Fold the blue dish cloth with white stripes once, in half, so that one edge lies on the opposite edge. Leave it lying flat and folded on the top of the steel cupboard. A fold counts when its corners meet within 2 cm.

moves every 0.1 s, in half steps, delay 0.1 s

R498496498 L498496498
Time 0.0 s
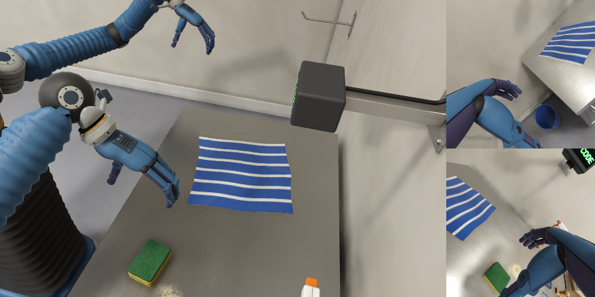C543 R466634360500600500597500475116t515473639i523611642m506611642r489611637e372640282 L479637536500600500403500525116t515527639i523389642m506389642r490388637e387659609

R498498502t500503501i500496500m500496500r500496500 L498496492t500497501i500504500m500504500r500504500
R502500508t500506502i500493500m500493500r500493500 L499498484t500494502i500507500m500507500r500507500
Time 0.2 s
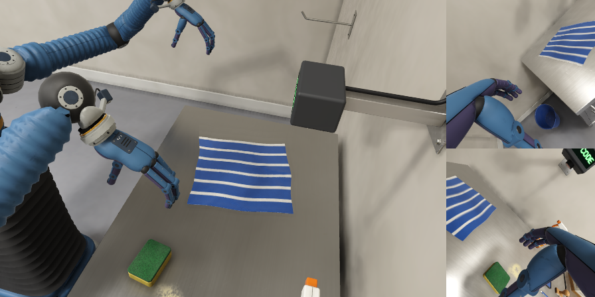C543 R466634360500600500597500475116t515474639i523610642m506610642r489610637e373640282 L479637535500600500403500525116t515526639i523390642m506390642r490389637e388660609

R507504520500498500500t500509502i500490500m500490500r500490500 L502500468500498500500t500491502i500510500m500510500r500510500
R516508531500496500500t500510501i500490500m500490500r500490500 L507504450500496500500t500490501i500510500m500510500r500510500
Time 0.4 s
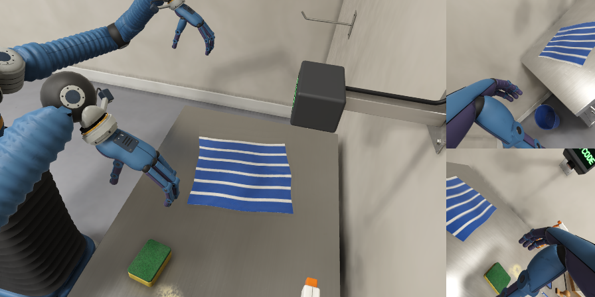C543 R466634361500600500597500475113t515478640i523605642m506605642r489606637e373640283 L479637534500600500403500525112t515522640i523395642m506395642r490394637e388660609

R520512541500496500500t500509503i500490500m500490500r500490500 L510508429500496500500t500492503i500510500m500511500r500510500
R524516547500496502500t500509501i500490500m500490500r500490500 L512510419502496502500t500491501i500510500m500510500r500510500
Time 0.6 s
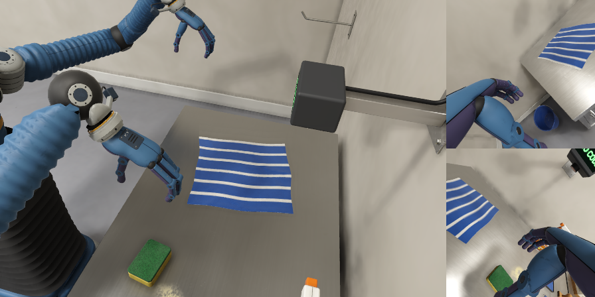C543 R468635365500600500597500477099t515485641i523598642m506598642r490599637e375640285 L480638528499600500403500523099t515515641i523402642m506402642r490401637e392661606

R525518551500494502500t500511500i500490500m500489500r500489500 L514512413502496502500t500489500i500510500m500510500r500511500
R527522553502494500500t500512500i500490500m500489500r500489500 L513514411500494500500t500488499i500511500m500510500r500511500
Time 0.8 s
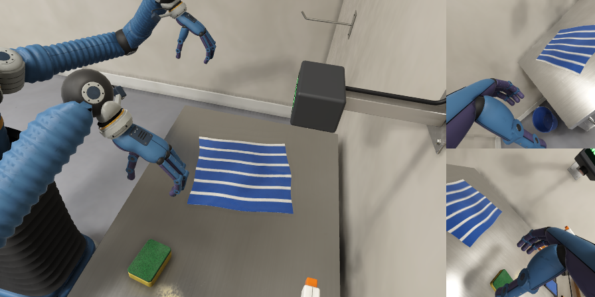C543 R471637370498600500598501478086t515491643i523591642m506592642r490592637e379640288 L482640519498600500402498522086t515509643i523409642m506409642r490408637e399663601

R525524551502496500500t500504500i500490500m500489500r500490500 L511516411500494500500t499497499i500511500m500511500r500511500
R523526551500496500500t500503500i500489500m500490500r500490500 L512516413500494500500t499497500i500511500m500511500r500510500
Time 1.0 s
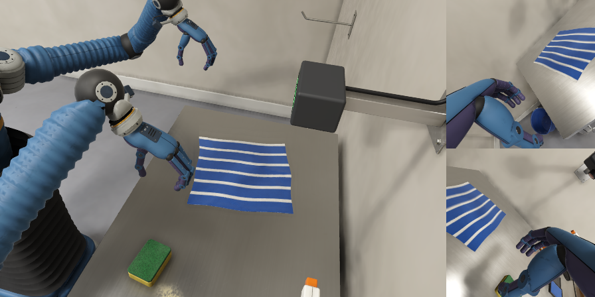C543 R475640376498600500598502480072t515498643i523585642m506584642r490585637e382641291 L484642510498600500402498519072t515503643i523416642m506415642r490415637e405665595

R523528549500494500500i500489500m500490500r500490500 L514520413500496502500t500496498i500510500m500511500r500510500e546500454
R522534547500494500500t500506499i500489500m500490500r500489500 L514524415500496502500t501493499i500510500m500510500r500510500e538488462
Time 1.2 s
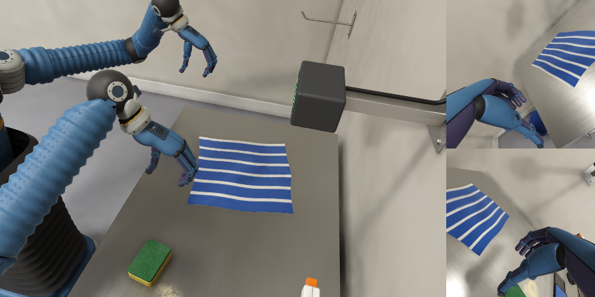C543 R477643381498600500598502482066t515497643i523577642m506578642r490578637e385641295 L485644501498600500402498517066t514504643i523423642m506423642r490422637e411666589

R522536543502494500500t500506501i500490500m500489500r500489500 L512526417500494500500t500494501i500510500m500510500r500511500e538496458
R520540541502494500500t500508501i500495500m500495500r500495500 L512530417500494500500t500492501i500505500m500505500r500505500e541512448
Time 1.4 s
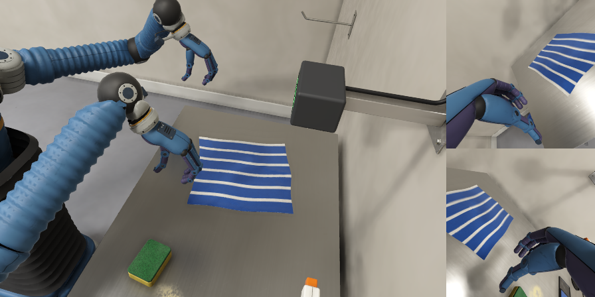C543 R480647386497600500599503484055t515500643i523570642m506571642r490571637e388643298 L487647493497600501401497516055t515500643i523430642m506429642r490429637e415665585

R518544537500496502500t500510501i500495500m500495500r500495500 L512534419500496500500t500491501i500505500m500505500r500505500
R516546535500496502500t500510501i500496500m500496500 L512538421500496500500t500489501i500504500m500504500r500503500
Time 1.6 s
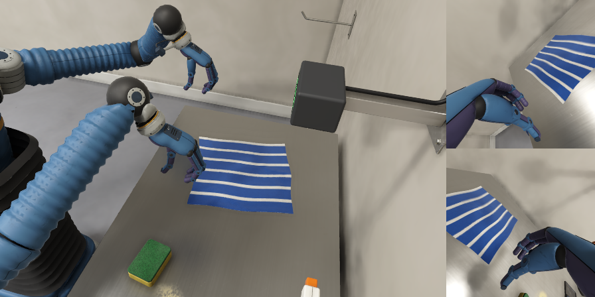C543 R482652390497600500599503486046t515506644i523567642m506567642r490567637e390645301 L488651484497600501401497514046t515495644i523433642m506433642r490433637e419665580

R516548531500494500500t500511501r500497500 L510544425500494502500t500489501r500503500
R513552527500494500500t500501500m500499500e515540523 L510550427t500499500i500501500m500501500
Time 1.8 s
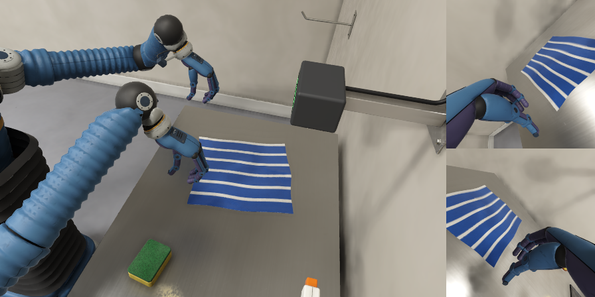C543 R485659395496600500599504488034t515514644i523563642m506563642r490564637e393648305 L490657475496600501401496512034t515486644i523437642m506437642r490436637e425669571

R509554522502496500500t500508501i499495498m500497499 L509554437500496500500t500492501i499505499m500503499
R507550518502496500500t500501500i500501500m501500500 L507556448500494500500t500499500i501500500m501500500
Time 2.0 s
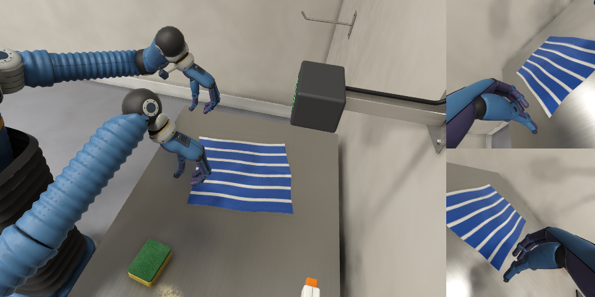C543 R486663397496600500599504490033t515515644i523563642m506563642r490564637e394650306 L491661469495600501401495511034t515486644i523437642m506437642r490436637e426670569

R505544512500496500500t500504500i500501500m500501500 L504550460t500496500i500499500m500499500
R502534508500496500500t500504500i500499500m500499500 L501544472t500496500i500501500m500501500
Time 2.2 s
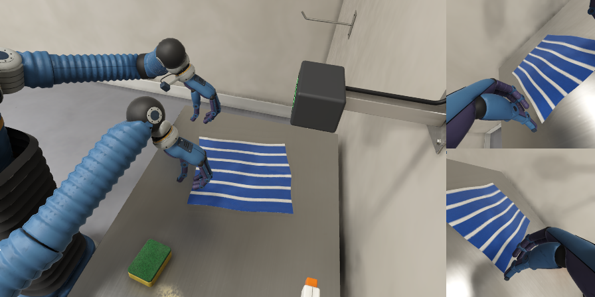C543 R487669399496600500600504491029t515518645i523562642m506562642r490564637e394654306 L491667464495600501400495508029t515482645i523439642m506438642r490436637e427673565

R500524506t500514501i499492498m499496499 L499532484500498500500t501486501i499507498m500504499
R498516502t499501499i500501500m500501500 L498520492t500499499i500499500m500499500
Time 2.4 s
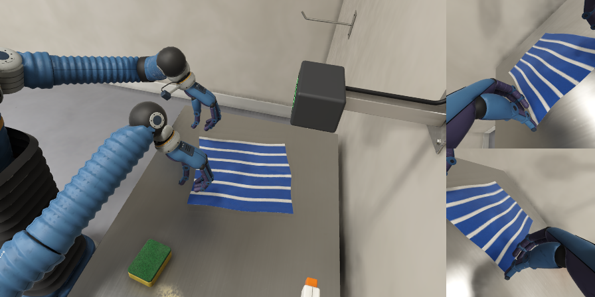C543 R487672399495600500600505492025t515521645i522561641m506562642r490564637e394656307 L492672462495600501400495508025t515479645i523439642m506438642r490436637e428676564

R498506500t500496499i501504501 L498508496t500504499m500498501
hold
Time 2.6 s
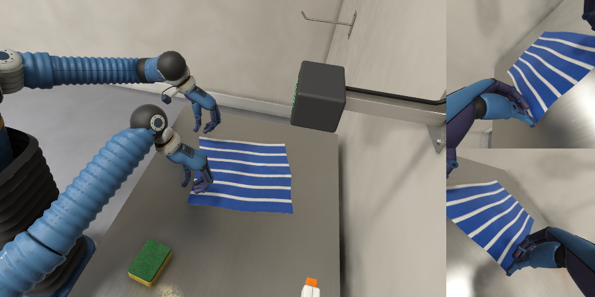C543 R487674400495600500600505492025t515522644i523561642m506563642r490564637e394657307 L492674461495600501400495507025t515478644i523439642m506438642r490436637e428677563

Rt500498500 L498496498
hold
hold
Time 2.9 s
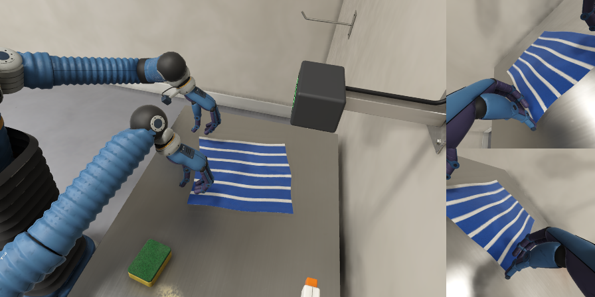C543 R488674400495600500600505492028t515520644i523563642m506563642r490564637e394657307 L492674461495600501400495507028t515480644i523437642m506437642r490436637e428677563

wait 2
R496494498 L496494498
R496492498 L496492498
L496492498
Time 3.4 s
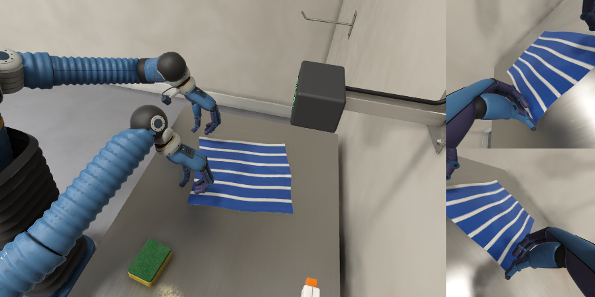C543 R487674400495600500600505492028t515520644i523563642m506563642r490564637e394657307 L492674461495600501400495507028t515480644i523437642m506437642r490436637e428677563

R496496498
hold
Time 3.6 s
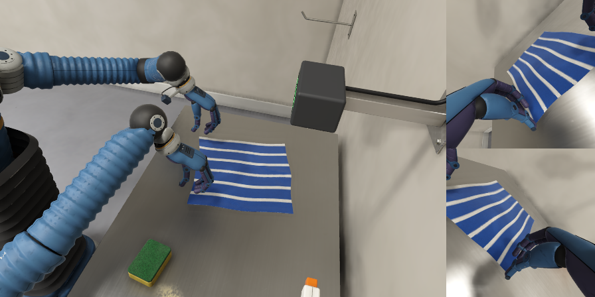C543 R487674400496600500600504492028t515520644i523563642m506563642r490564637e394657307 L492674461495600501400495507028t515480644i523437642m506437642r490436637e428677563

hold
R500516498500498500500 L500516498
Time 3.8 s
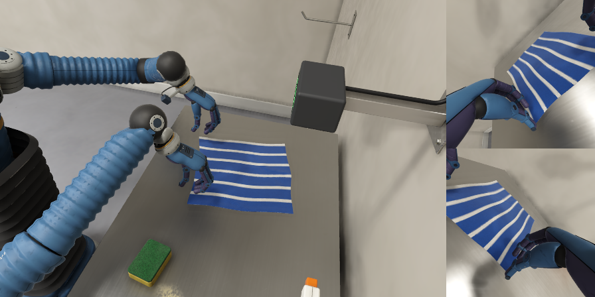C543 R487674400495600500600505492028t515520644i523563642m506563642r490564637e394657307 L492674461495600501400495507028t515480644i523437642m506437642r490436637e428677563

R504536496 L502536500
R504550496 L502548500500498500500e489522511
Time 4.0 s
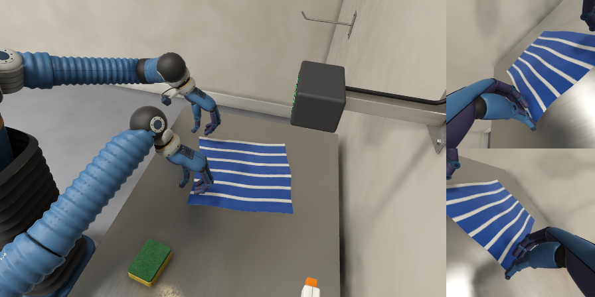C543 R487676400495600500600505493028t515520644i523563642m506563642r490564637e394658307 L492676461495600501400495507028t515480644i523437642m506437642r490436637e427678563

R502546496500500502500 L500544500
R498534498 L498534498
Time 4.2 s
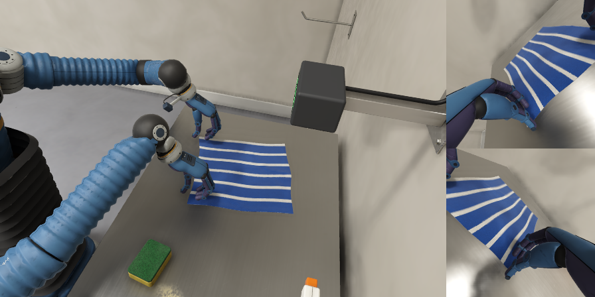C543 R488683399495600500600505493028t515520644i523563642m506563642r490564637e393662306 L492683461495600501400495506028t515480644i523437642m506437642r490436637e426681565

R498518498 L498520498
R496506498 L498506498
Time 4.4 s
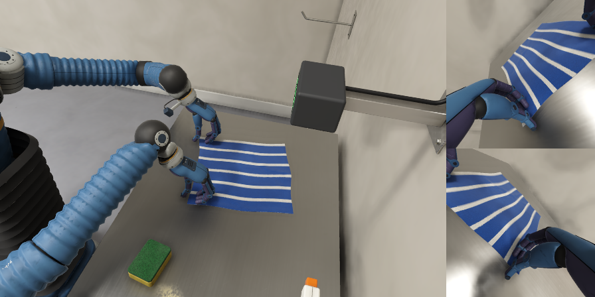C543 R488685399494600500600506493028t515520644i523562642m506563642r490564637e393663306 L492685461495600500400495506027t515480644i523438642m506438642r490436637e425682565

Lm500499500
Ri500501501m500500501
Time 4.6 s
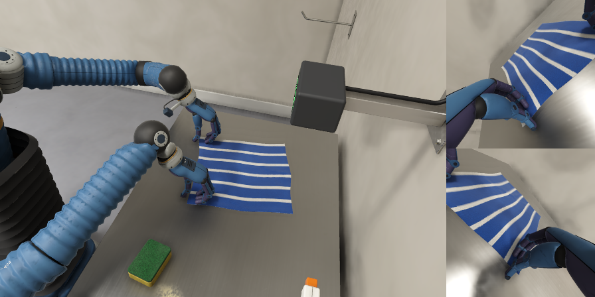C543 R488685399495600500600505493027t515520644i523562641m506563642r490564637e393663306 L492685461495600500400495506027t515480644i523438642m506438642r490436637e425682566

hold
Ri500502501 Lt499500500
Rt500504500i500499501m500498501r500497500 Lt500496500i500501501m500502501r500503500
Rt500505500i500497501m500496501r500495500 Lt500495500i500503501m500504501r500505500
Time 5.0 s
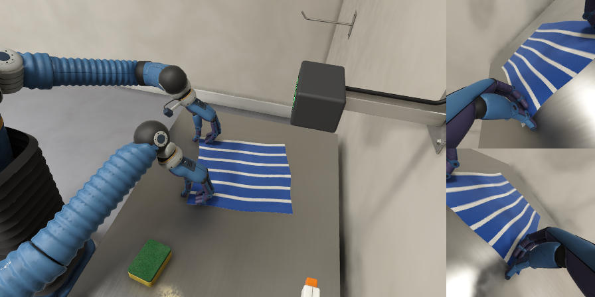C543 R488685399495600500600505493027t515520644i523561642m506562642r490564637e393663306 L492685461496600500400496506027t515480644i523438641m506438641r490436637e425682566

Rt500505500i500496501m500495501r500495500 Lt500495500m500504501r500505500
Rt500505499i500496500m500495500r500495500 Lt500495500i500503501m500505501r500505500
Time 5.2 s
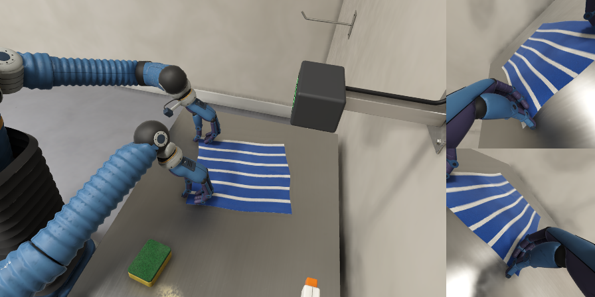C543 R488685399495600500600505493020t515523644i523558642m506558642r490560637e393663306 L492685461496600500400496506020t515477644i523441641m506442642r490440637e425682566

Rt500505499i500496500m500495500r500495500 Lt500495500i500503501m500505501r500505500
Rt500505500i500497501m500496501r500495500 Lt500495500i500503501m500505500r500505500
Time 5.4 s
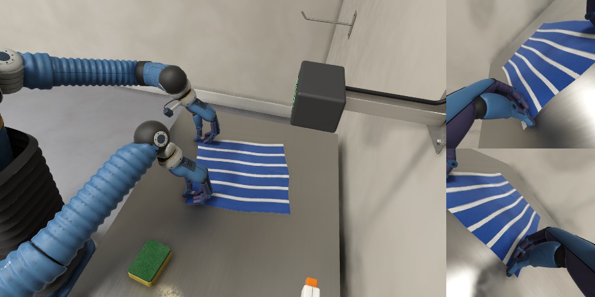C543 R488685399495600500600505493013t515527644i523555641m506555642r490557637e393663306 L492685461496600500400496506015t515475644i522444642m506445642r490443637e425682566

R498504498t500505500i500497501m500496501r500495500 Lt500495500i501504501m500505500r500505500
Rt500505500i500497501m500496501r500495500 Li501504500m500505500r500505500
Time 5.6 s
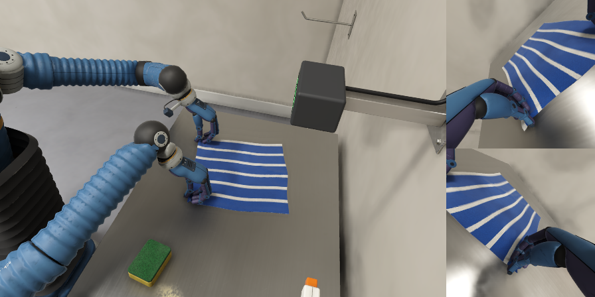C543 R488685399495600500600505493008t515529644i522552641m506552642r490554638e393663306 L492685461495600500400495506010t515473644i522447642m506448642r490446637e425682566

Ri501497500m500495500r500495500 Lt500496499i500504500m500505500r500505500
Rt500504499i501497500m500495500r500495500 Lt500496499i500504500m500505500r500505500
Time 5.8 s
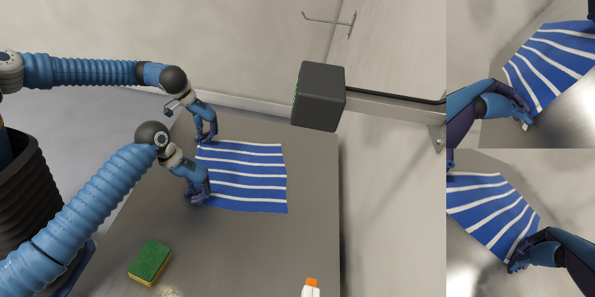C543 R488685399495600500600505493003t515531644i522549641m506548642r490550638e393663306 L492685461495600500400495506005t515471644i523451641m506452642r490450638e425682566

Rt500504499i500497501m500496500r500495500 Lt500495500i500503501m500504501r500505500
Rt500505499i500497501m500496500r500495500 Lt500495499i500503501m500504500r500505500
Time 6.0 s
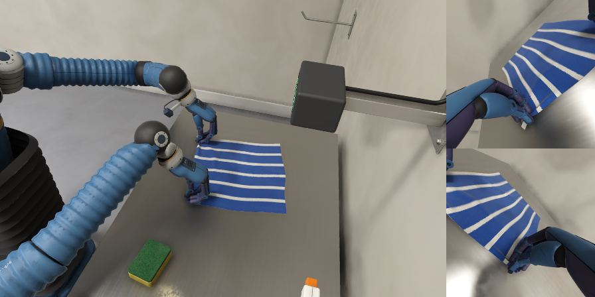C543 R488685399495600500600505493000t515532644i523547641m506545642r490547638e393663306 L492685461495600500400495506000t515469644i523453641m506455642r490453638e425682566

Rt500501500i500499501m500496500r500496500 Lt500499500i500504501m500504500r500505500
Rt500506500i499498499m500499499r500497500 Li500504500m500501500r500503500
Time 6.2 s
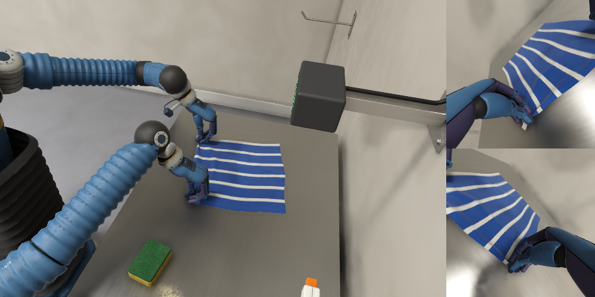C543 R488685399495600500600505493000t515532644i523546642m506543642r490543638e393663306 L492685461495600500400495506000t515470644i523455642m506456643r490457638e425682566

Rt501512499i499496498m500498498 Lt500494500i500501499m500502499
Rt501517499i498494497m500498498 Lt501488499i499503497m500503498
Lt501483499i498505497m500504498
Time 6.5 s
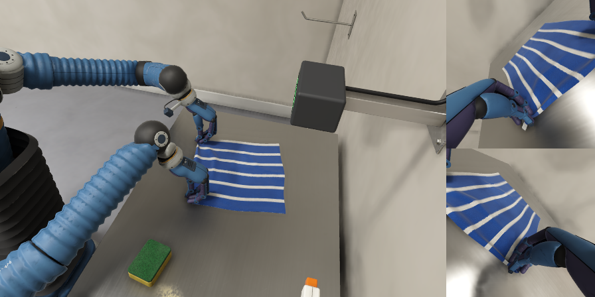C543 R488685399495600500600505493000t514533644i523546642m506543641r490542638e393663306 L492685461495600500400495506000t515471644i523456642m506457642r490458638e425682566

hold
R494500498 L494500498m499504498
R488494499 L486494499
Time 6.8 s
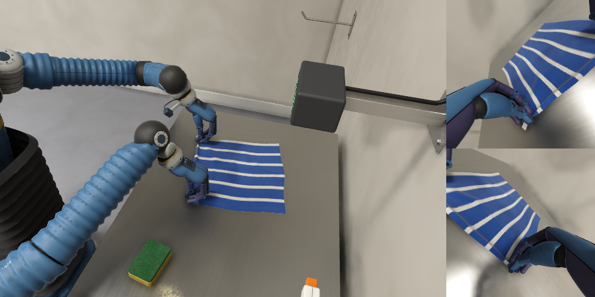C543 R488685399495600500600505493000t514533644i522546642m506543641r490542638e393663306 L492685461495600500400495506000t515469644i523456642m507456642r490458638e425682566

R468490500 L468488500
R442486501 L442484503
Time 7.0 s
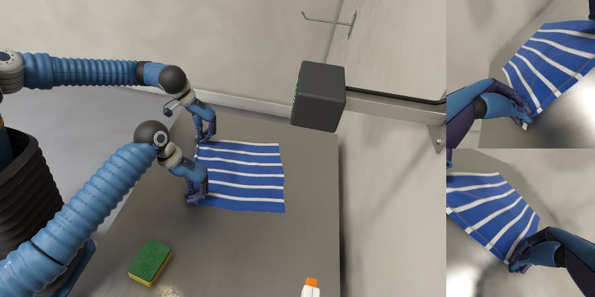C543 R487685399494600500600506493000t514534644i523546642m506543641r490542638e393663306 L491685461495600500400495506000t515469644i523455642m506456642r490458638e425682566

R428484502t502514498e481510475 L428484504
R430488502e483514481 L430488504
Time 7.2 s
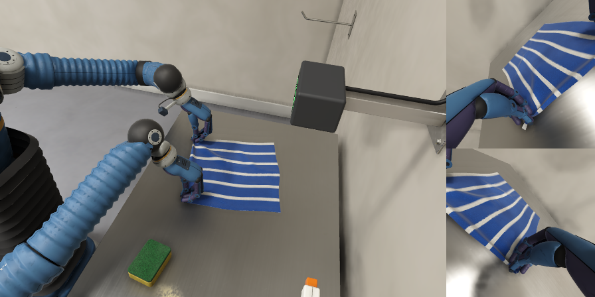C543 R482684400495600500600505493000t514535644i523547642m506544642r490542638e391662303 L487684462495600500400495506000t515469644i523455642m506456642r490458638e424682567

R446496501 L448494501
R466498500 L466498500
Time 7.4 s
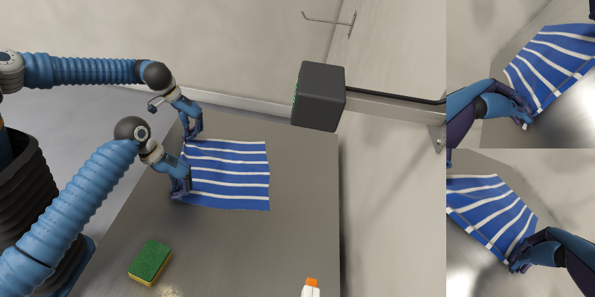C543 R475683400495600500600505493000t514535644i523547642m506544642r490542638e389663301 L479683462496600500400496506000t515469644i523455642m506456642r490458638e422682570

R482494501m499496499 L482494499
R496484498i499492497 L496484500
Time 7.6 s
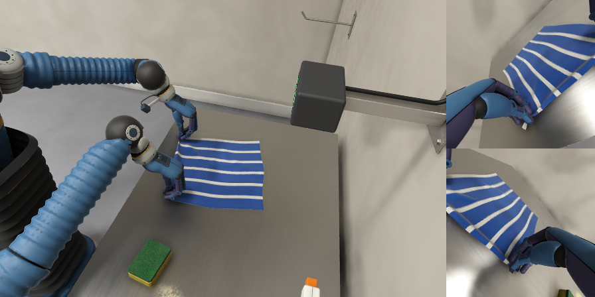C543 R471683400495600500600505493000t514535643i523547642m506544642r490542638e388664300 L475683462495600500400495506000t515469644i523455642m506456642r490458638e422682570

R512468497t502514499 L512468497
R530454496 L528452497
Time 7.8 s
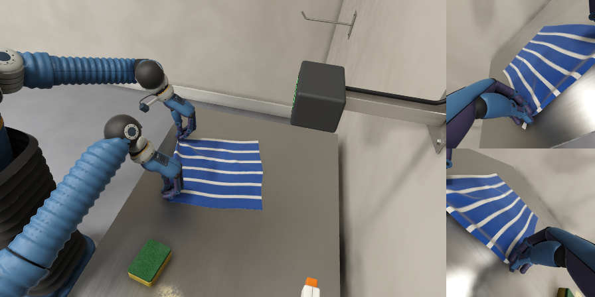C543 R471682400495600500600505493000t514536643i523547642m505543642r490542638e388663300 L475682462495600500400495506000t515469644i523455642m506456642r490458638e422682570

R540450496m500496498 L538448496
R540456496 L540456496
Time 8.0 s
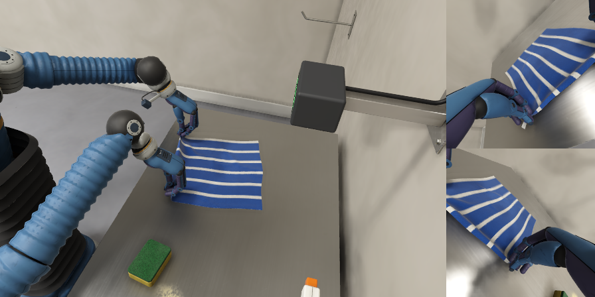C543 R474678400494600500600506493000t514536644i524547642m505543642r490542638e390660301 L478677462495600500400495506000t515469644i523455642m506456642r490458638e424680568

R530470496 L532470498e513484487
hold
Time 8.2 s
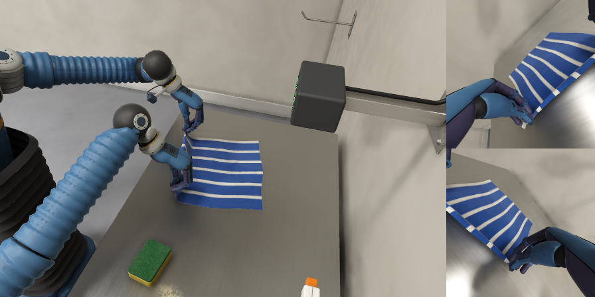C543 R479673400494600500600506493000t514536644i524547642m505543642r490542638e392657304 L483672462495600500400495506000t515469644i523455642m506456642r490458638e427677565

L502492498
hold
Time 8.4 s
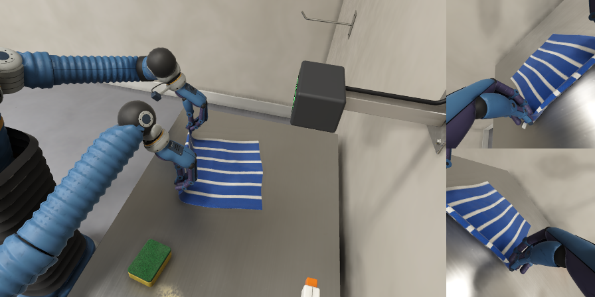C543 R480672400494600500600506493000t514536644i524547642m505543642r490542638e392656304 L484672462495600500400495506000t515469644i523455642m506456642r490458638e427676565

R498496498
hold
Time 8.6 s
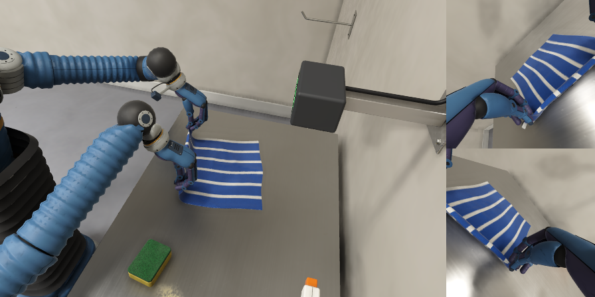C543 R480672400494600500600506493000t514536644i524547642m505543642r490542638e392656304 L484671462495600500400495506000t515469644i523455642m506456642r490458638e427676565

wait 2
R498498498 L498498498
hold
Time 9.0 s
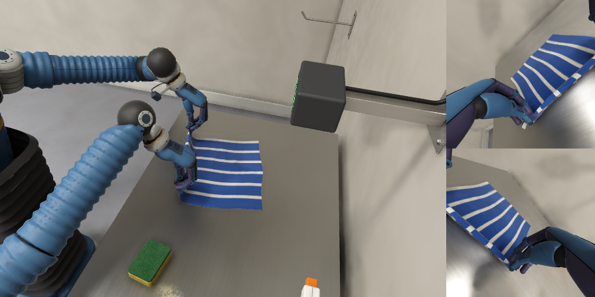C543 R480672400494600500600506493000t514536644i524547642m505543642r490542638e392656304 L484671462495600500400495506000t515469644i523455642m506456642r490458638e427676565

hold
hold
R506486498 L504488500500500502500e504492498
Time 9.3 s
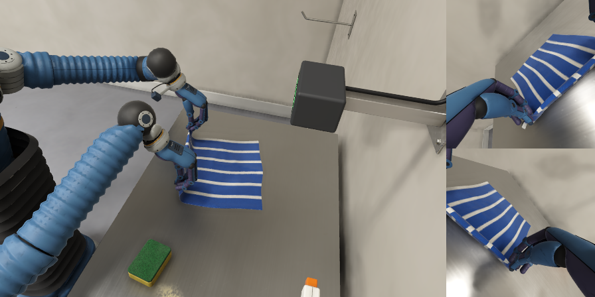C543 R480672400494600500600506493000t514536644i524547642m505543642r490542638e392657304 L485672462495600500400495506000t515469644i523455642m506456642r490458638e427676565

R518476497500498502500 L516478499500500504500e508476498
R542460496500498508500 L540462496500500506500e517456487
